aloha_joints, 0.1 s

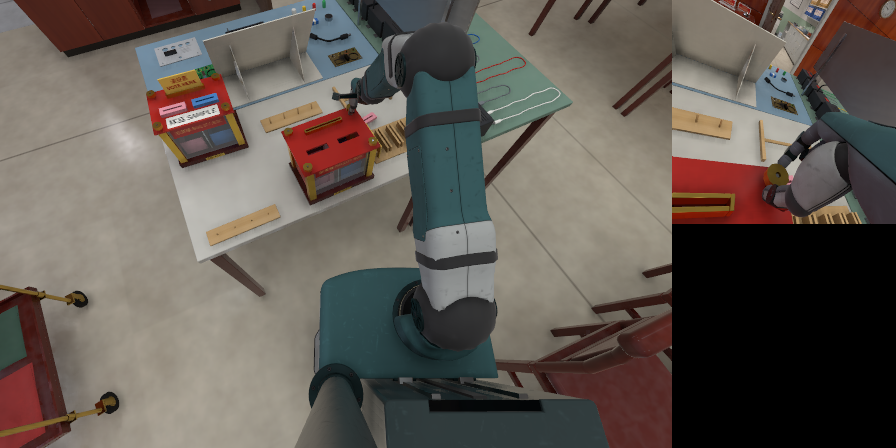R joints -8 52 88 -4 17, 732 122 1007, 9 19 -98, 99 -9 8, 13, tips 15 30 124, 16 70 125, 7 46 63. Torso joints 787. Base. Head 0 66. Camera -1 173 1716, 41 0 -91, 0 -100 0
[-0.144, 0.912, 1.544, -0.063, 0.293, 0.13, 0.015, 0.030, 0.124, 0.016, 0.070, 0.125, 0.007, 0.046, 0.063, 0.787, 0.000, 0.000, 0.000, -0.001, 1.151]

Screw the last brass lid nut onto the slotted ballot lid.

[-0.154, 0.912, 1.563, -0.158, 0.106, 0.33, 0.015, 0.011, 0.124, 0.016, 0.084, 0.125, 0.007, 0.045, 0.067, 0.788, 0.000, 0.000, 0.000, -0.002, 1.150]
